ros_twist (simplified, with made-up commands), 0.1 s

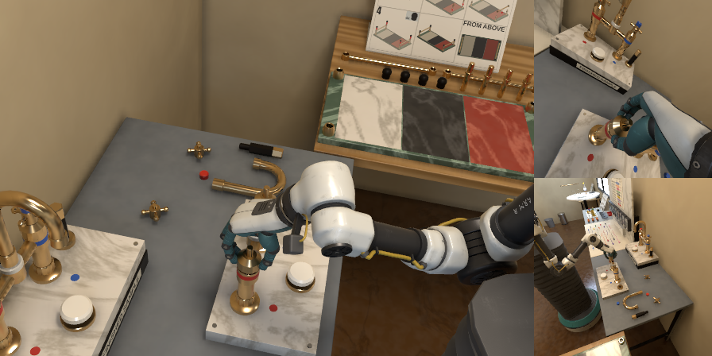R 408 -331 161, 1 1 -100, 90 -44 0, 34, tips 16 21 124, 23 70 125, 5 70 125, -10 43 56, -22 42 51. Base. Camera 513 281 938, -14 -71 -69, -99 11 8

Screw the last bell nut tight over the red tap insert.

twist: {linear: {x: 0.003, y: 0.004, z: 0.000}, angular: {x: 0.00, y: 0.01, z: -1.51}}
gripper: {position: 0.019}
thumb: {thumb_x: 0.000, thumb_y: 0.000, thumb_z: 0.000}
index: {index_x: 0.000, index_y: 0.000, index_z: 0.000}
middle: {middle_x: 0.000, middle_y: 0.000, middle_z: 0.000}
ring: {ring_x: 0.000, ring_y: 0.000, ring_z: 0.000}
little: {little_x: 0.000, little_y: 0.000, little_z: 0.000}
cmd_vel: {linear: {x: 0.000, y: 0.000}, angular: {z: 0.00}}
